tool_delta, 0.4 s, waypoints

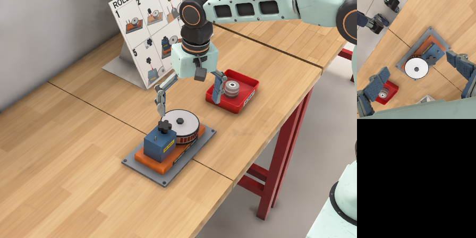R 80 824 946, 0 100 0, -92 0 -39, 138. Base. Camera 1890, 4 67 74, 100 -7 0

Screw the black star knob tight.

R520480489500500481500
